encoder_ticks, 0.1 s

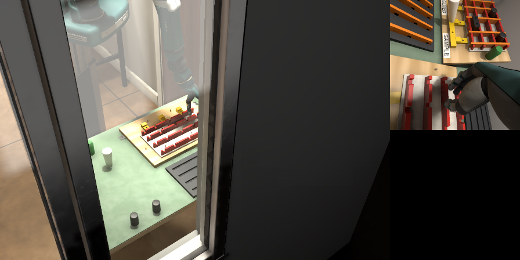R joints 3 60 112 -22 -24, 538 -27 70, -10 -24 -97, 95 27 -17, 20, tips 15 29 124, 24 64 126, 6 64 125. Torso joints 838. Base. Camera 1104 -1374 1257, -29 69 -66, 92 39 1
2085,2733,3326,1800,1772,20,15,29,124,24,64,126,6,64,125,838,0,0,2048

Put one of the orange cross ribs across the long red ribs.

2049,2729,3319,1834,1703,20,15,29,124,24,65,126,6,65,126,838,0,0,2048
